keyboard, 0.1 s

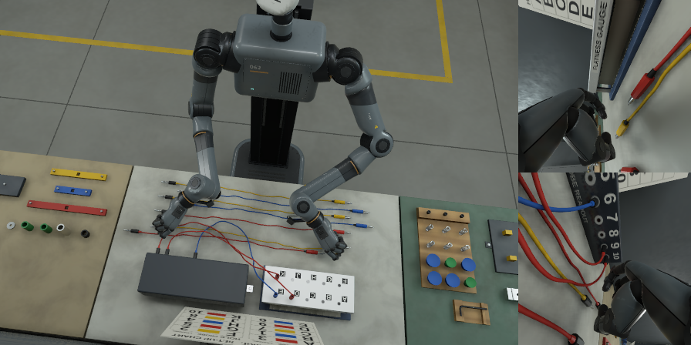R -321 1352 445, -72 69 4, -25 -20 -95, 13, tips 18 26 108, 26 66 109, 6 44 75, -13 41 67. L 322 1352 370, 71 70 0, -19 20 96, 13, tips 18 -26 108, 26 -67 109, 6 -44 75, -13 -40 66. Base. Camera 1394, 2 90 44, 100 -3 0

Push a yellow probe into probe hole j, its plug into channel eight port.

-
